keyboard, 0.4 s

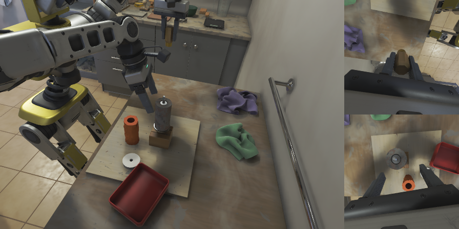R -31 370 487, 35 94 -2, -4 0 -100, 85. L 13 274 752, 0 100 0, -96 0 28, 31. Base. Camera 572, 6 66 75, 100 -8 0

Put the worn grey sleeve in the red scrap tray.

R> d15 f5 w4 q4 l1 L> x9
